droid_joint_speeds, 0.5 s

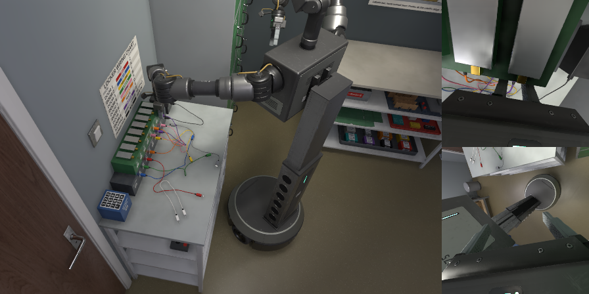R joints -38 141 51 134 -26 43 156, 317 -140 480, -34 44 -83, 59 -59 -55, 110. L joints 78 45 -98 73 -71 -5 156, 564 423 140, 3 2 -100, 60 -80 0, 26. Torso joints 930. Base. Camera -506 1050 1348, 44 -46 -77, -68 -73 5

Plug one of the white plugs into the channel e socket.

[0.00, 0.00, 0.00, 0.01, 0.00, 0.00, 0.01, 0.00, 0.05, 0.18, 0.02, 0.41, -0.07, -0.10, -0.04, 0.77, 0.000, 0.000, 0.000, 0.000]
